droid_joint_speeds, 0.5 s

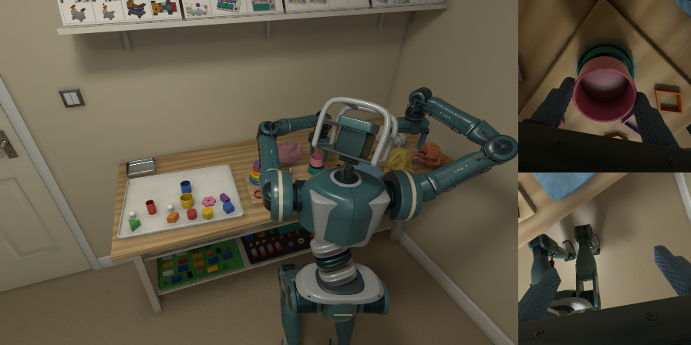R joints 0 122 38 114 -43 105 -138, 285 -303 289, 0 0 -100, 0 -100 0, 110. L joints 108 8 -102 73 -70 87 12, 500 -6 103, 0 0 -100, -77 -64 0, 68. Torso joints 255. Base. Camera -743 277 909, 81 1 -59, 0 -100 -1

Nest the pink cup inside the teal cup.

[0.00, 0.00, 0.00, 0.00, 0.00, 0.00, 0.00, 0.00, -0.04, 0.00, -0.02, 0.04, -0.03, -0.05, 0.03, 0.43, 0.000, 0.000, 0.000, 0.000]
